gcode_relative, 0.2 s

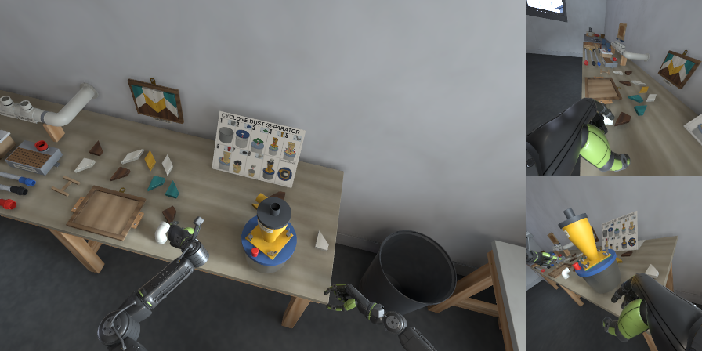R 412 -234 165, -3 85 -53, 100 4 1, 17, tips 15 24 124, 15 70 125, 6 44 74, -10 41 66, -22 40 59. L 670 293 199, 69 -16 -70, -22 -97 0, 45, tips 15 -5 125, 15 -88 126, 7 -43 74, -10 -41 66, -21 -39 59. Base. Camera 81 88 1314, 60 -7 -80, -1 -100 7

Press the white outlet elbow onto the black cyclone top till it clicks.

T1 G91 G1 X0.0 Y0.0 Z0.0 A0.0 B0.0 C0.0 S17.2
T2 G91 G1 X6.5 Y34.7 Z-28.5 A0.0 B-0.6 C6.2 S44.8
